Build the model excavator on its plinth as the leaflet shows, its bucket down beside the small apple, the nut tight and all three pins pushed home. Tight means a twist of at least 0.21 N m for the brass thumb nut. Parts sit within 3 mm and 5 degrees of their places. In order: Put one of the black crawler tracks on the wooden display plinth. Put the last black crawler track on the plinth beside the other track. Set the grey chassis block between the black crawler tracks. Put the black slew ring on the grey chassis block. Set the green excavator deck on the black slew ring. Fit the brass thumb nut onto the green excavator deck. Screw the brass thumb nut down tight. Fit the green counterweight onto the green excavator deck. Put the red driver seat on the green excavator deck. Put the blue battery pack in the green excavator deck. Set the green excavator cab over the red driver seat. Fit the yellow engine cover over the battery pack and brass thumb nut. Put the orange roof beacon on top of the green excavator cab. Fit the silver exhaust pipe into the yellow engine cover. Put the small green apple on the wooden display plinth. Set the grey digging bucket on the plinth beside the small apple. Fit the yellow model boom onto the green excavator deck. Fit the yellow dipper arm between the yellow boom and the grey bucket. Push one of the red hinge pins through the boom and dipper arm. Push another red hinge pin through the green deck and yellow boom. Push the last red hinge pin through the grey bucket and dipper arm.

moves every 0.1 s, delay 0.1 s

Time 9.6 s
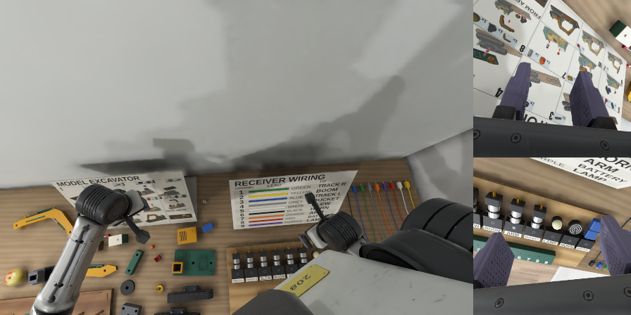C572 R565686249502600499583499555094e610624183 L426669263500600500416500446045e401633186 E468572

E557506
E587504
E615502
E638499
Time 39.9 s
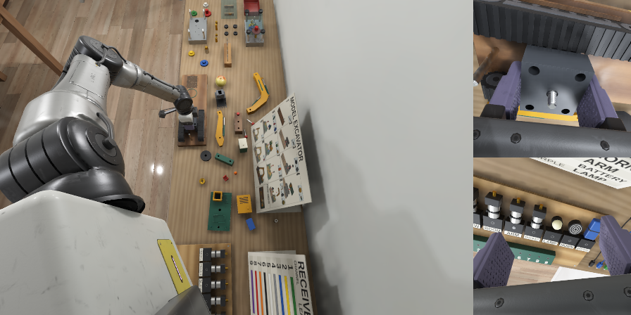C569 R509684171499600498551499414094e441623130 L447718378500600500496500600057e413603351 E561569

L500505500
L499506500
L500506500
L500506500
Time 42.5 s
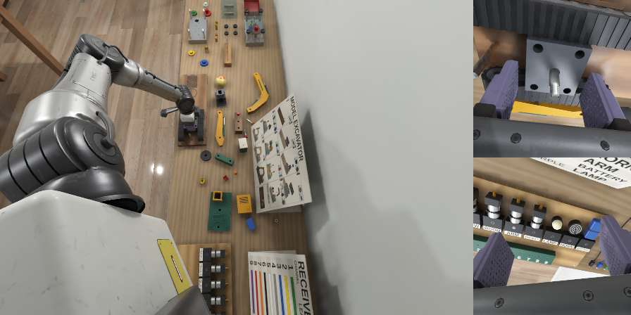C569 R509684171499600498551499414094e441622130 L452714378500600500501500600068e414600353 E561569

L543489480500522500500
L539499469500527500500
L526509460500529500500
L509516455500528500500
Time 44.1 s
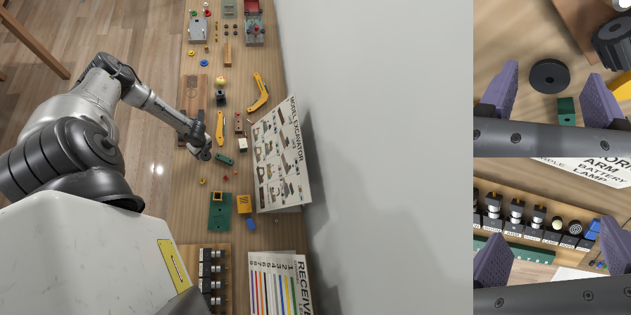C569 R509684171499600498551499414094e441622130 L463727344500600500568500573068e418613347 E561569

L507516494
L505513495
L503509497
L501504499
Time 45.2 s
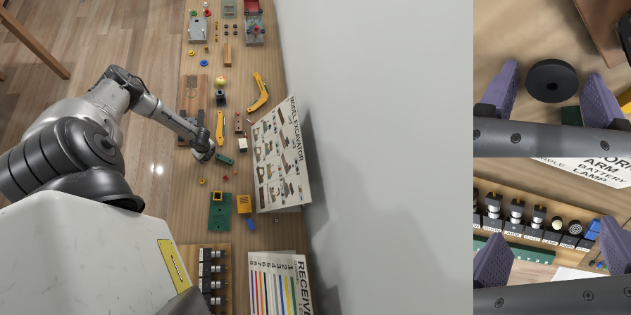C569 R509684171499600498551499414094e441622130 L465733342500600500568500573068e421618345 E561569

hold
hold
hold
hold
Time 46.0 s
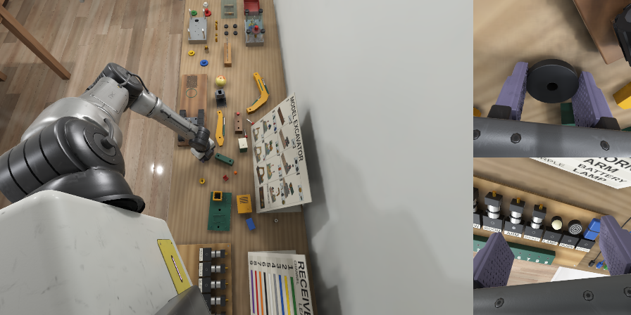C569 R509684171499600498551499414094e441622130 L465730342500600500568500573050e419616346 E561569

L492462515
L489455523
L485454532
L481459540
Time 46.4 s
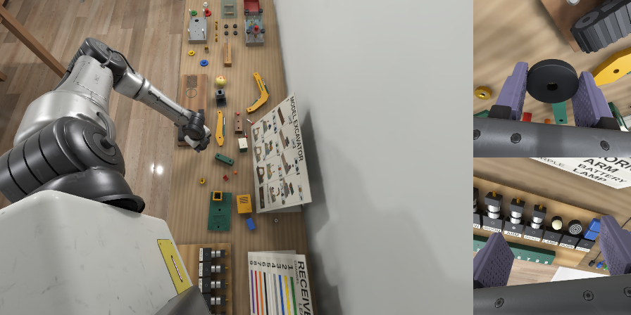C569 R509684171499600498551499414094e441622130 L460711352500600500568500573050e412599353 E561569

L478470545500499500500
L477484547
L479496542
L483506534
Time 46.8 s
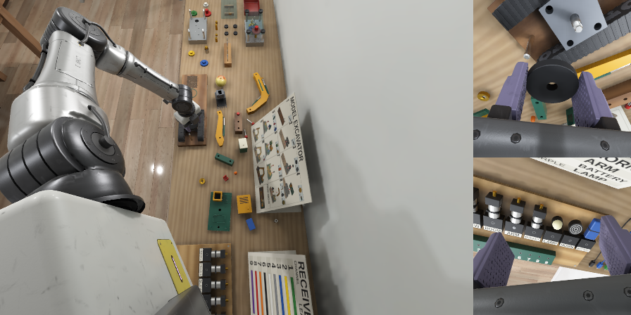C569 R509684171499600498551499414094e441622130 L451703371500600500568500574050e409588355 E561569

L488510523
L493510513
L497507506
hold
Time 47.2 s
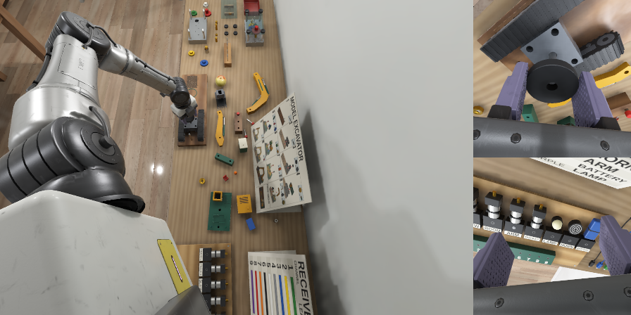C569 R509684171499600498551499414094e441622130 L447707378500600500568500574050e410591354 E561569

hold
hold
L500501500
L500504500
L500506499
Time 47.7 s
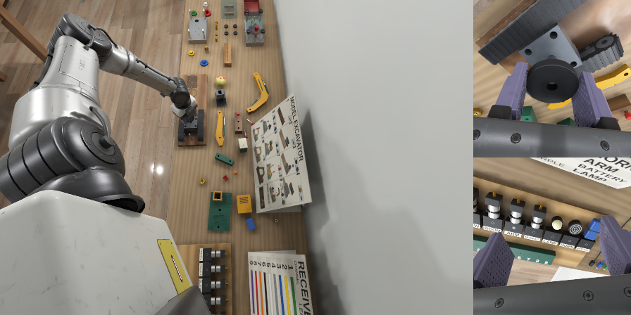C569 R509684171499600498551499414094e441622130 L447708378500600500568500574050e411592354 E561569

L500506499
L499505500
L499505501
L500505500
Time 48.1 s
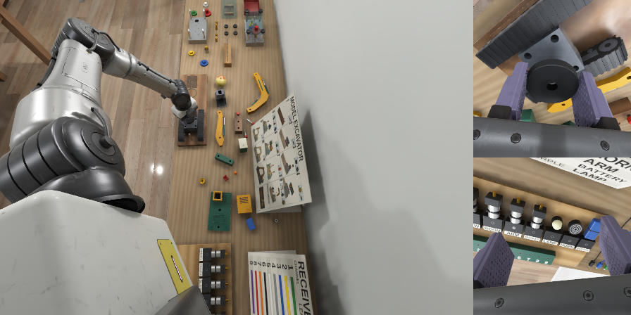C569 R509684171499600498551499414094e441622130 L447710378500600500568500574050e411594354 E561569

L501505500
L500506500
L500506500
L500505500
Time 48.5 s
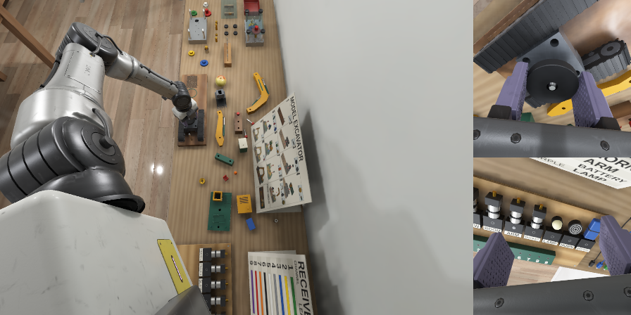C569 R509684171499600498551499414094e441622130 L447713378500600500568500574050e412597353 E561569

L500505500
L500505500
L500506500
L500506500
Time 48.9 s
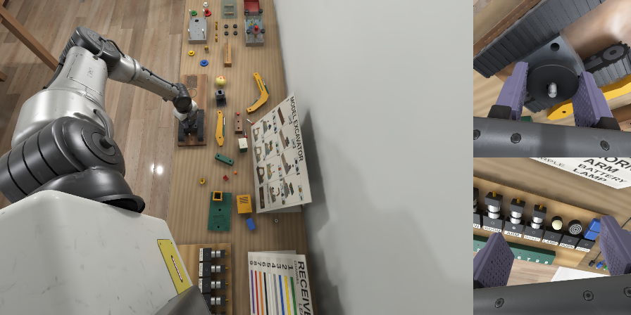C569 R509684171499600498551499414094e441622130 L447715378500600500568500574050e413599353 E561569

L500505500
L500505500
L500505500
L500504500
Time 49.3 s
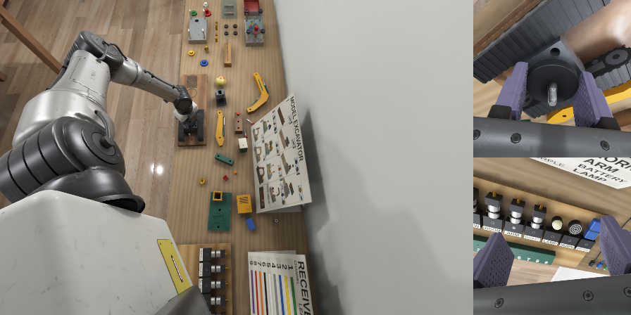C569 R509684171499600498551499414094e441622130 L447717378500600500568500574050e414601352 E561569

hold
L500501501
Le504499502
hold
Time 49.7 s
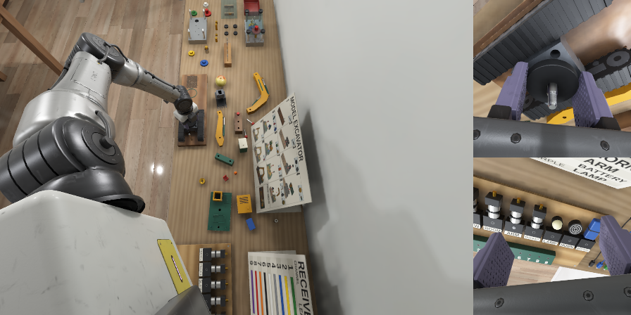C569 R509684171499600498551499414094e441622130 L447718378500600500568500574050e414601353 E561569

L500501500
hold
L500500500
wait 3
L500500500500500500511
hold
hold
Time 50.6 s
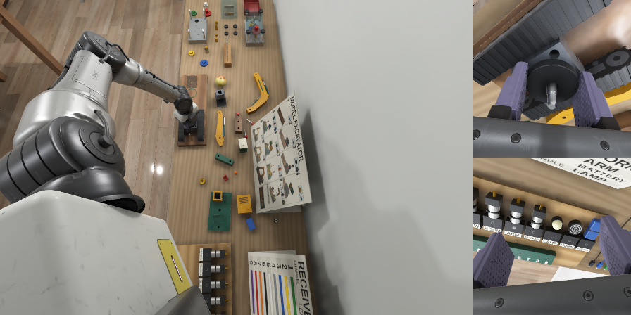C569 R509684171499600498551499414094e441622130 L447718378500600500568500574050e415601353 E561569

hold
hold
hold
L500499499
L500495498
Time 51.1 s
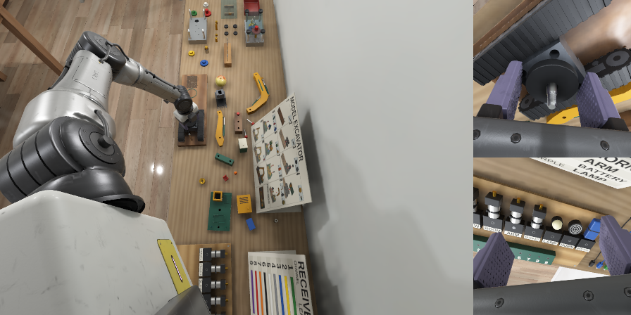C569 R509684171499600498551499414094e441622130 L447718378500600500568500574061e415601353 E561569

L501490495
L504483487
L508479477500499500500
L511481466500496500500
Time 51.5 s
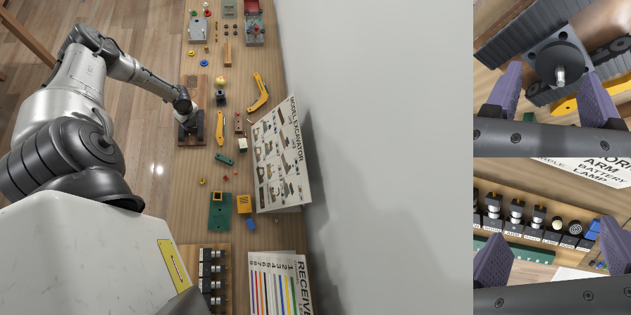C569 R509684171499600498551499414094e441622130 L449711372500600501567499574061e412594354 E561569

L513488456500492500500
L515497449499489500500
L517505445499485500500
L519510443500482500500
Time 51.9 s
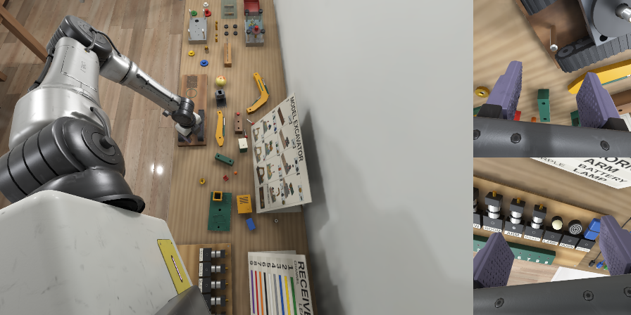C569 R509684171499600498551499414094e441622130 L455709351500600500554500584061e410594353 E561569

L518512443500481500500
L518512443500481500500
L517511444499481500500
L518511443499481500500
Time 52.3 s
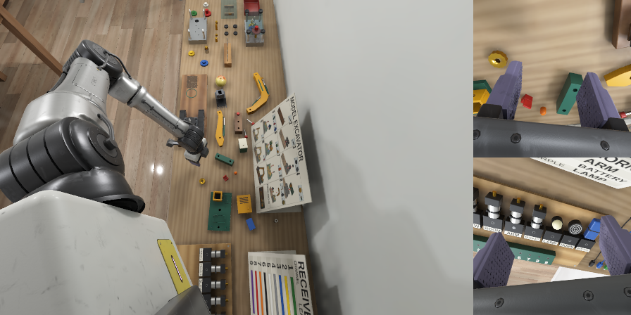C569 R509684171499600498551499414094e441622130 L463714326500600500529500596061e412608348 E561569

L517511444500483500500
L517511447500486500500
L515510452500490500500
L513508460500494500500e510527481
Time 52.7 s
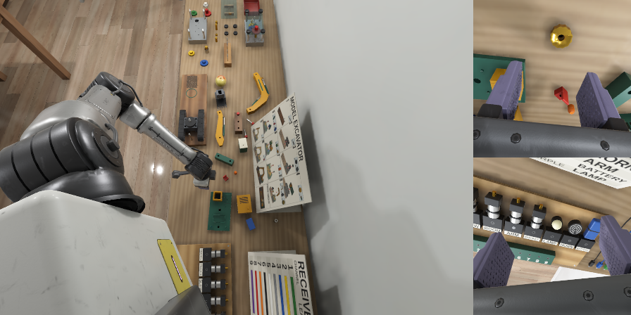C569 R509684171499600498551499414094e441622130 L471718303500600500507500600061e415624338 E561569

L509506470500497500500
L506504481
L502502489
L501501496
